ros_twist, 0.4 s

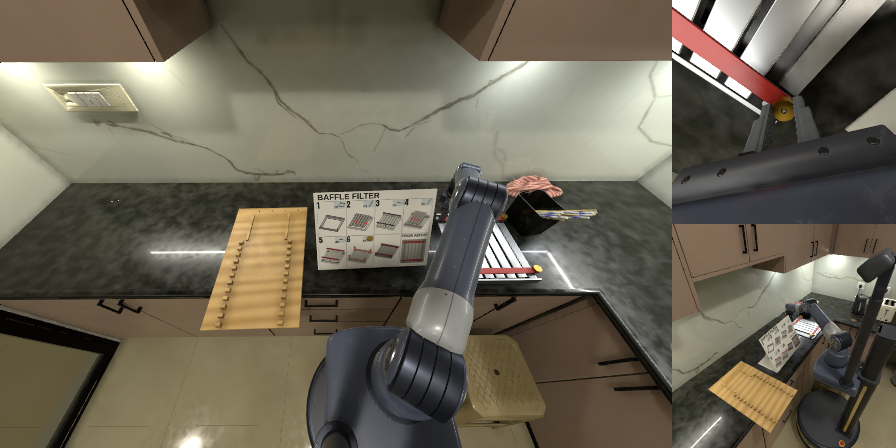R 642 -308 56, 0 0 -100, -84 55 0, 24. Base. Head 0 52. Camera 18 152 787, 62 0 -78, 0 -100 0

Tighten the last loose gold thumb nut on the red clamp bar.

twist: {linear: {x: 0.001, y: 0.000, z: -0.001}, angular: {x: 0.00, y: -0.02, z: -0.52}}
gripper: {position: 0.000}
cmd_vel: {linear: {x: 0.000, y: 0.000}, angular: {z: 0.000}}
head: {pan: 0.00, tilt: 0.00}
